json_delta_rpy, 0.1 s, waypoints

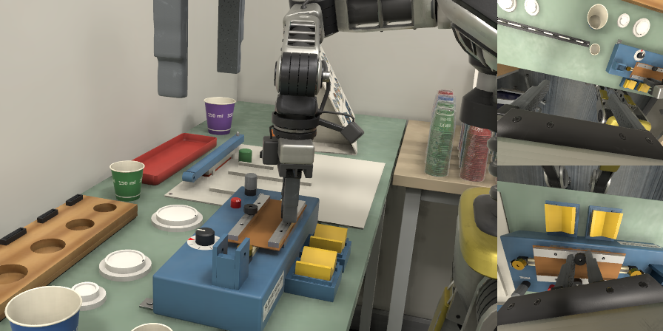R 304 35 915, 0 0 -100, -32 95 0, 21. L 302 393 1182, 0 0 -100, 0 -100 0, 110. Base. Camera 122 837 1261, 28 -90 -32, -95 -31 4

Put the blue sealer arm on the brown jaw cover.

{"right": {"position": {"x": 0.1, "y": -0.3, "z": 0.0}, "rotation": {"roll": 0.0, "pitch": 0.0, "yaw": -27.5}, "grip": 0.16}, "left": {"position": {"x": 0.1, "y": 0.4, "z": -0.9}}, "base": {"forward": -0.7, "left": 0.0, "turn_left": 0.0}}
